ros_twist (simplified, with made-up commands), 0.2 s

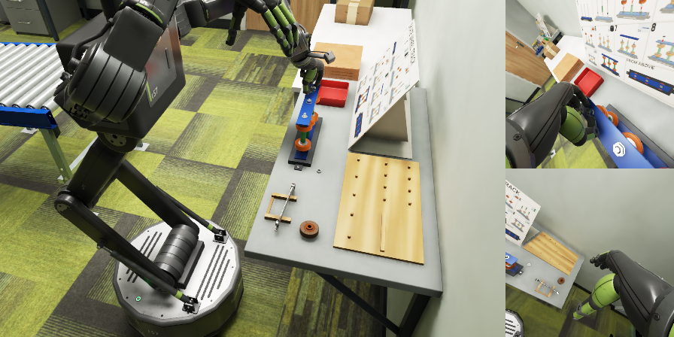R 406 -135 1281, 0 0 -100, 100 0 0, 96, tips 15 -12 123, 21 106 124, 4 106 125, -13 107 122, -28 104 102. L 456 286 941, 0 -1 -100, -33 -95 1, 10, tips 17 -29 106, 18 -65 107, 6 -43 74, -10 -41 66, -21 -39 60. Base. Camera 594 -816 1599, -22 71 -67, 96 27 -3

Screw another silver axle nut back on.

right_twist: {linear: {x: 0.000, y: 0.000, z: 0.000}, angular: {x: 0.00, y: 0.00, z: 0.00}}
right_gripper: {position: 0.096}
right_thumb: {thumb_x: 0.000, thumb_y: 0.000, thumb_z: 0.000}
right_index: {index_x: 0.000, index_y: 0.000, index_z: 0.000}
right_middle: {middle_x: 0.000, middle_y: 0.000, middle_z: 0.000}
right_ring: {ring_x: 0.000, ring_y: 0.000, ring_z: 0.000}
right_little: {little_x: 0.000, little_y: 0.000, little_z: 0.000}
left_twist: {linear: {x: -0.006, y: -0.008, z: -0.001}, angular: {x: 0.02, y: -0.01, z: 2.06}}
left_gripper: {position: 0.010}
left_thumb: {thumb_x: 0.000, thumb_y: 0.000, thumb_z: 0.000}
left_index: {index_x: 0.004, index_y: -0.001, index_z: 0.006}
left_middle: {middle_x: 0.000, middle_y: 0.000, middle_z: 0.000}
left_ring: {ring_x: 0.000, ring_y: 0.000, ring_z: 0.000}
left_little: {little_x: 0.000, little_y: 0.000, little_z: 0.000}
cmd_vel: {linear: {x: 0.000, y: 0.000}, angular: {z: 0.00}}
